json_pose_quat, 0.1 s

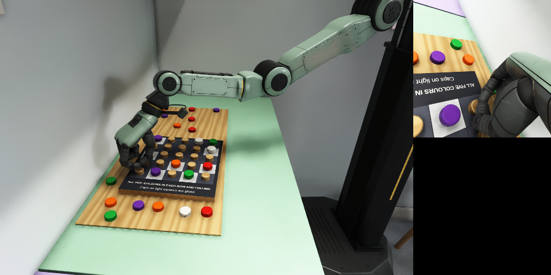R 844 282 46, 1 0 -100, 81 58 0, 0, tips 22 47 128, 25 62 131, 8 53 81, -13 50 72. Base. Camera 673 979 527, -4 -87 -48, -100 4 1
{"arm": {"position": [0.844, 0.282, 0.046], "rotation": [0.002, 0.457, 0.889, 0.001], "gripper": 0.000, "thumb": [0.022, 0.047, 0.128], "index": [0.025, 0.062, 0.131], "middle": [0.008, 0.053, 0.081], "ring": [-0.013, 0.050, 0.072]}, "base": [0.000, 0.000, 0.000]}

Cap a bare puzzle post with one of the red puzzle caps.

{"arm": {"position": [0.841, 0.273, 0.048], "thumb": [0.022, 0.040, 0.129], "index": [0.024, 0.071, 0.130], "middle": [0.008, 0.053, 0.084], "ring": [-0.013, 0.049, 0.075]}}
